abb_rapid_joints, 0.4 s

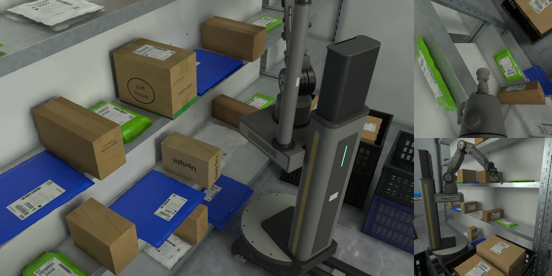R joints 21 24 -22 110 -139 -11 21, 496 -362 951, 48 -41 -78, -85 0 -52, 40. Torso joints 432. Base. Camera -913 1046 1781, 67 -43 -60, -54 -84 0
MoveAbsJ [20.7,23.9,-22.1,110.0,-139.1,-10.9,20.9], vmax, fine, tool0;
g_MoveTo 40.0;
Set_torso [432.1];
Set_base [0.0,0.0,0.0];

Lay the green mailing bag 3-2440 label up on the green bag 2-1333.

MoveAbsJ [5.5,37.3,-43.8,84.7,-143.4,-40.8,45.5], vmax, fine, tool0;
